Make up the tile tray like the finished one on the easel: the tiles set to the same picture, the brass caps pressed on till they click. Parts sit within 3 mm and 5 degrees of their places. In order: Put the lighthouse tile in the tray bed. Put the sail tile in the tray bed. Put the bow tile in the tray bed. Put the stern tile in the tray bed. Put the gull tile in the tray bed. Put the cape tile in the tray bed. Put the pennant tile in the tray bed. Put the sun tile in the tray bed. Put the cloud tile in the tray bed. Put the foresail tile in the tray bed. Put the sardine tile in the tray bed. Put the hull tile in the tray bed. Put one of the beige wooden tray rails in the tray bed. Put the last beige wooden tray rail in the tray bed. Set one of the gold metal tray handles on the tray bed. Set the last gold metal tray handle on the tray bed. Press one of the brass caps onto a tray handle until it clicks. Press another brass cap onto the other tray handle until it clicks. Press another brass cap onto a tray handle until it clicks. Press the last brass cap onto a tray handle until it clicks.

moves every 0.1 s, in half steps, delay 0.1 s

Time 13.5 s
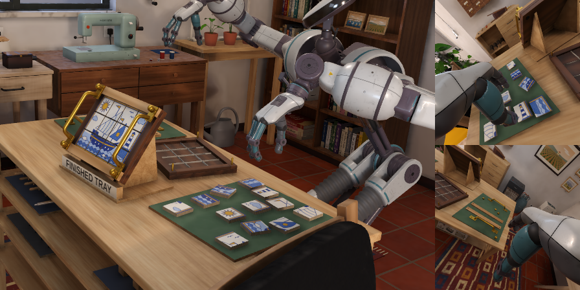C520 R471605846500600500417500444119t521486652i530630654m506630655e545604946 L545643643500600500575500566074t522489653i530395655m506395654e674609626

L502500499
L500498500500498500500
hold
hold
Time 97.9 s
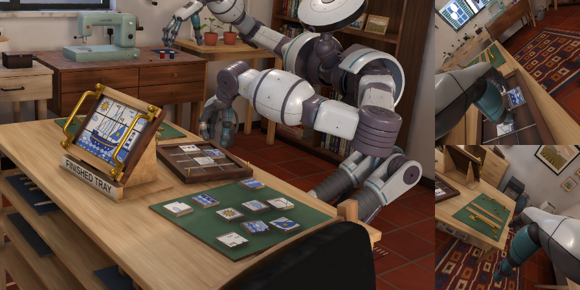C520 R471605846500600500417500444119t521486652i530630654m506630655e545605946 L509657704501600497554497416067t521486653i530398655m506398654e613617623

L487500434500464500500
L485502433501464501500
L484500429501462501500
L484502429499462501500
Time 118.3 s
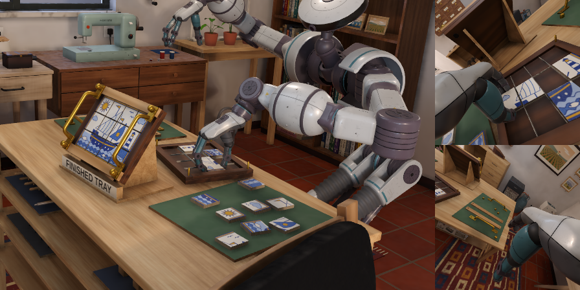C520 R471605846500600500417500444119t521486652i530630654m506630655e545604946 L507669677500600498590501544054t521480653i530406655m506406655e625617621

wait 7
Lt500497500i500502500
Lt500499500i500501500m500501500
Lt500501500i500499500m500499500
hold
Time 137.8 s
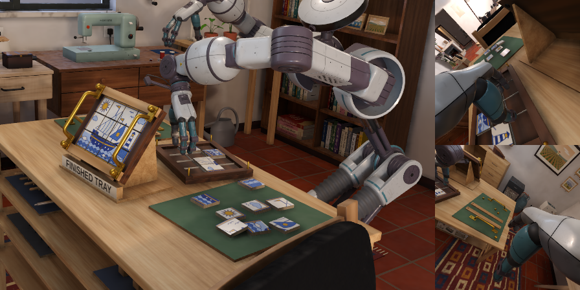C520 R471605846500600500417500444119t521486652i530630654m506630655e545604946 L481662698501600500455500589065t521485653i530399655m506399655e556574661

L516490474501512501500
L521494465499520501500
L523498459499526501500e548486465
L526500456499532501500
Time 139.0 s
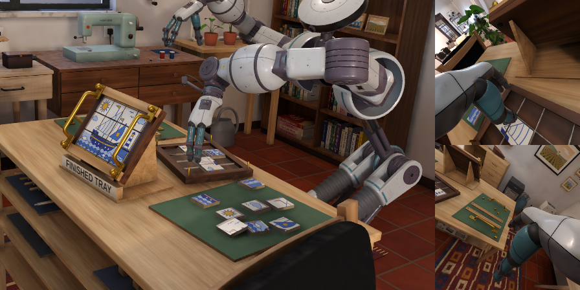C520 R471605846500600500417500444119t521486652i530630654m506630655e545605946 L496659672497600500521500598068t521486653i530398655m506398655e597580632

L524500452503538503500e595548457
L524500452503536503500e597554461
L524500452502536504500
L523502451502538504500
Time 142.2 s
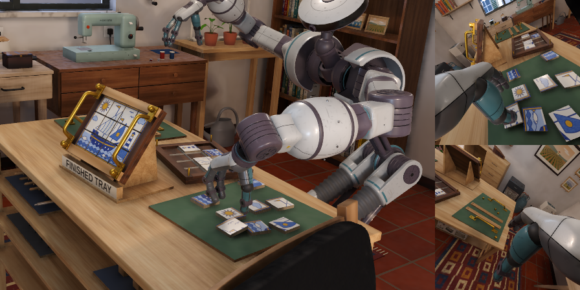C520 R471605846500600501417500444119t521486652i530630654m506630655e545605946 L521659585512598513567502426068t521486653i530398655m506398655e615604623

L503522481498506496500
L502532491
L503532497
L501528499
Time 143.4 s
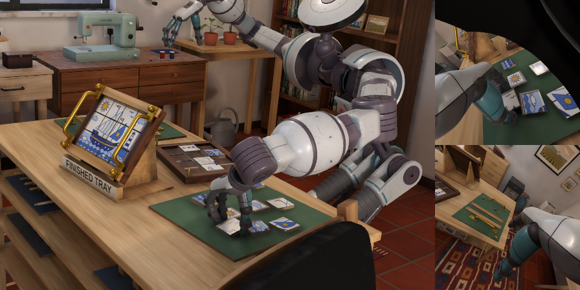C520 R471605846500600500417500444119t521486652i530630654m506630655e545605946 L522671582514598512564500423068t521486653i530398655m506398655e611609624

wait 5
L500502500t500495500i500503500m500503500
Lt500493500i500506500m500507500
L500502500i500509500m500510500
Lt500496500i500505500m500505500
Lt500501500i500501500m500501500
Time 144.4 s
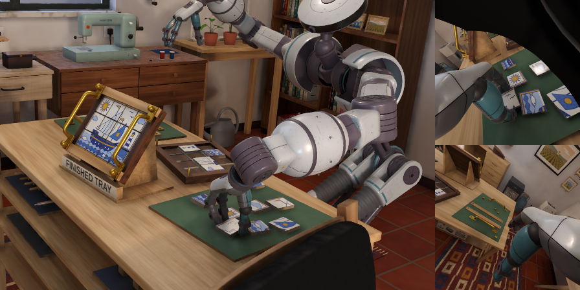C520 R471605846500600500417500444119t521486652i530630654m506630655e545605946 L522671582514598512564500423056t521481653i530405655m506405655e611609624

Lt500497499i500502499
Lt501494499i500503499m500502499
hold
Lt500494500i500504500m500503499
hold
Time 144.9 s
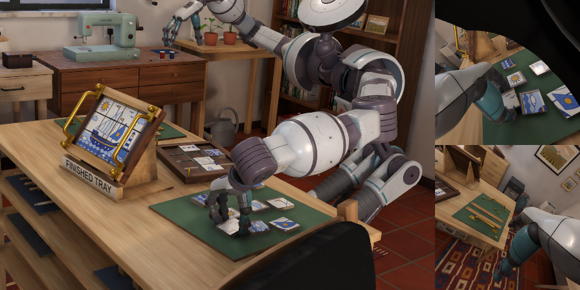C520 R471605846500600500417500444119t521486652i530630654m506630655e545605946 L522671582514598512564500423055t521480653i530405654m506405654e611609624

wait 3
L500498500
L500496500
L500496500
L500496500
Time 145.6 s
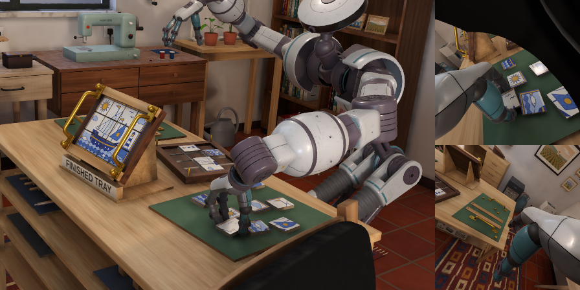C520 R471605846500600500417500444119t521486652i530630654m506630655e545605946 L522670582514598512564500423055t521480653i530406655m506405654e611609624

L500494500
L500492500
L500492500
L500494500
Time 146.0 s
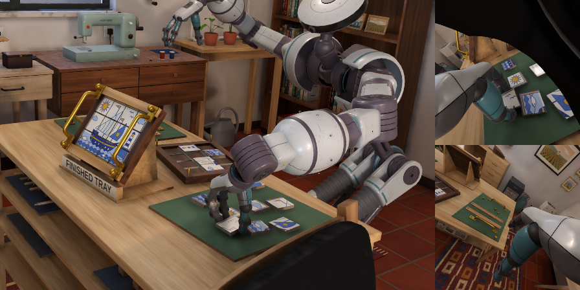C520 R471605846500600500417500444119t521486652i530630654m506630655e545605946 L522669582514598512564500423055t521480653i530406655m506405654e611608624

L500496500
hold
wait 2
L500496500e499492501
L500492500
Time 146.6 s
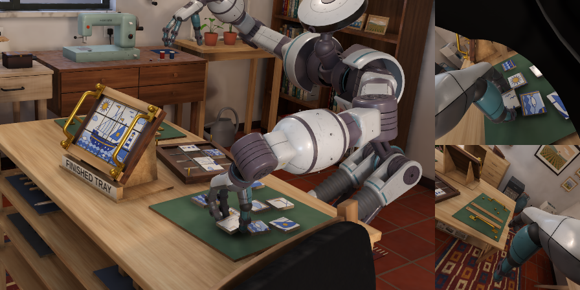C520 R471605846500600500417500444119t521486652i530630654m506630655e545605946 L522668582514598512564500423055t521480653i530406655m506405654e611607624

L500488500
L500488500
L499484504
L499482510
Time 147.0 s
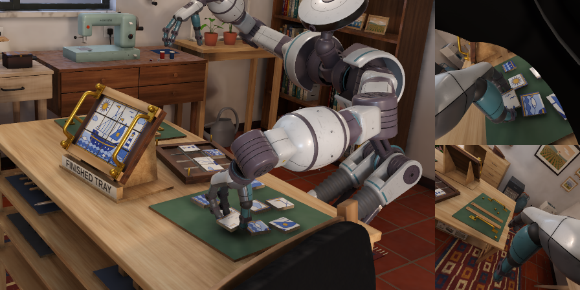C520 R471605846500600500417500444119t521486652i530630654m506630655e545604946 L522666582514598512564500423055t521480653i530406655m506405654e611606624

L500486521499498501500
L497492530499496501500
L498496538500494500500
L498498544501490501500e548492492
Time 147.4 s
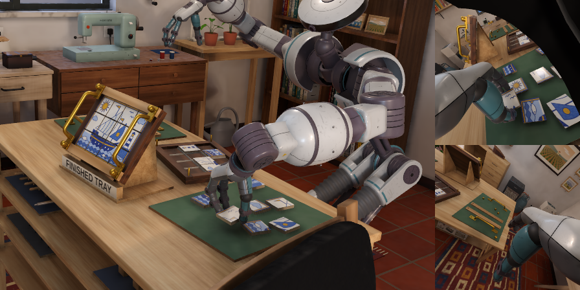C520 R471605846500600500417500444119t521486652i530630654m506630655e545604946 L521664586513598511565500424055t521480653i530406655m506405654e616605623

L497500551500486503500
L500500557500482503500
L499498564500480503500
L497496570499478504500
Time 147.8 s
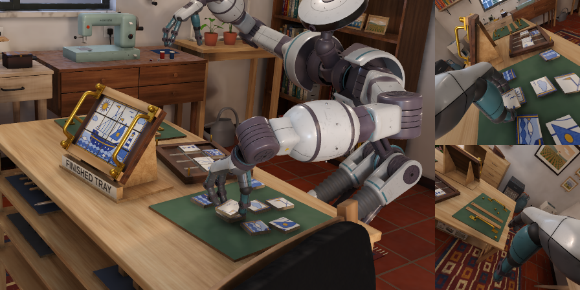C520 R471605846500600500417500444119t521486652i530630654m506630655e545604946 L521664598512599512574499432055t521480653i530406655m506405654e631604621

L495496577497476503500e569498498
L496498580497474503500e562496500
L496498580499474504500
L495500577500474503500
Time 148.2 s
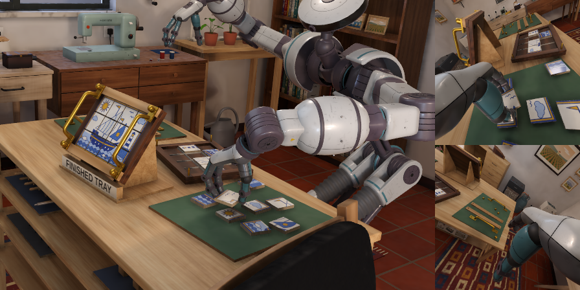C520 R471605846500600500417500444119t521486652i530630654m506630655e545604946 L519663614508599511585499447055t521480653i530406655m506405654e644604621

L495502577500474503500
L494502578497476503500
L493500580497476503500
Re500502500 L493498580499474501500e521494503
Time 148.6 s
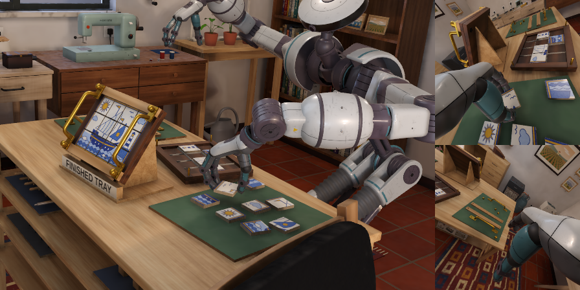C520 R471605845500600500417500444119t521486652i530630654m506630655e545604946 L518664629505599511592499461055t521480653i530406655m506405654e650605621

L490498580499474501500
L487498577497476503500
L483500576497476503500
L478500572497476500500
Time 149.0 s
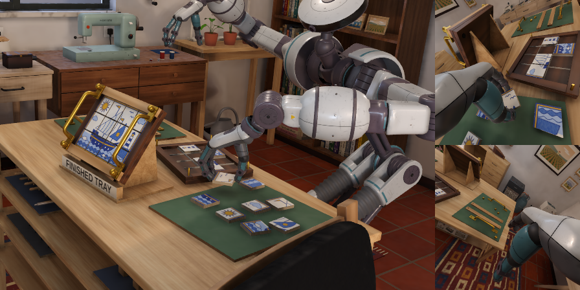C520 R471605846500600500417500444119t521486652i530630654m506630655e545605946 L516664646503600509598499479055t521480653i530406655m506405654e652604622

L474500574497474500500e466482499
L471500574497474500500e456478498
L467500573497476500500e448478498
L462500568497476500500e432478501
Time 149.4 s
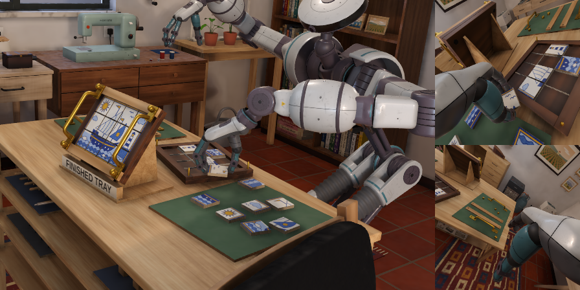C520 R471605846500600500417500444119t521486652i530630654m506630655e545604946 L510664663501600507600499501055t521480653i530406655m506405654e642600621

L458500564497474500500e424474504
L452494562497474500500
L451498561496476499500
L449496559496476502500
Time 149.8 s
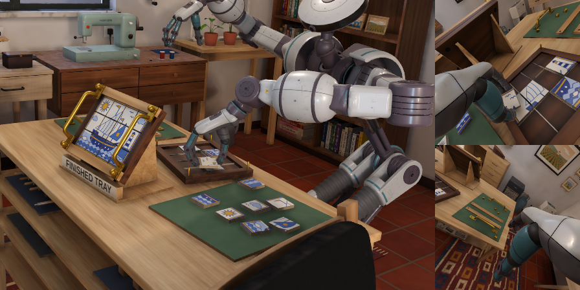C520 R471605846500600501417500444119t521486652i530630654m506630655e545605946 L502664675500600506599499517055t521480653i530406655m506405654e629596622

L452502556497476500500e406474520
L452502553497478500500e406472526
L454498548496480499500
L462500542497482497500
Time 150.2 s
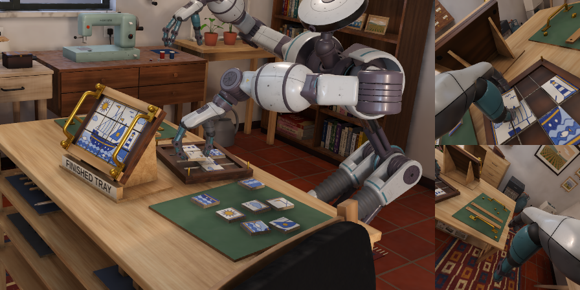C520 R471605845500600501417500444119t521486652i530630654m506630655e545605946 L491663687499600503594499534055t521480653i530406655m506405654e609590626

L466498534497486500500
L470502530497490500500
L476500527
L481500524500498500500e468492514
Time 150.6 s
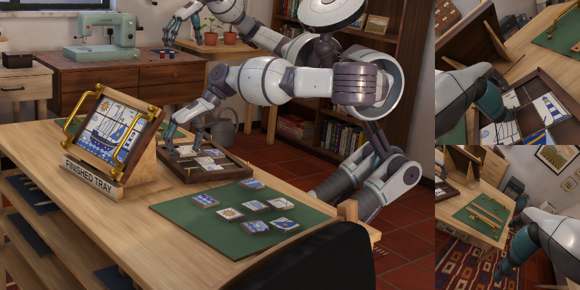C520 R471605846500600501417500444119t521486652i530630654m506630655e545605946 L483664695500600502590499544055t521480653i530406655m506405654e594588631

L485504516500498500500e477492511
L491506510
L497514506t501494499m500501500
L497506503
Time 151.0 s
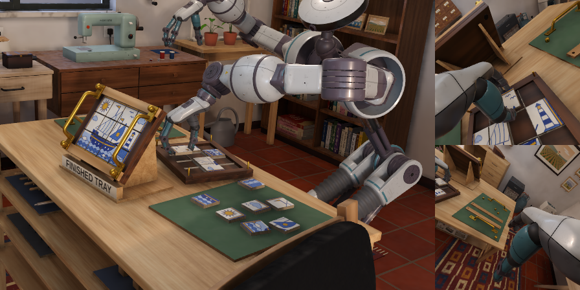C520 R471605846500600500417500444119t521486652i530630654m506630655e545604946 L480665699501600501589499546055t521480653i530406655m506405654e589587634

L500506500
L501504499
hold
hold
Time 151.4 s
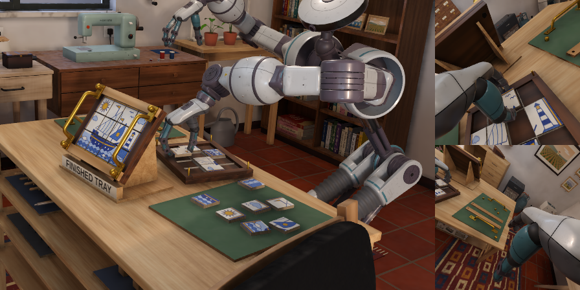C520 R471605846500600500417500444119t521486652i530630654m506630655e545604946 L480666699501600501589499546055t521480653i530405655m506405654e588588634

L500500500
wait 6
L499500501
L499502501
hold
L499502501
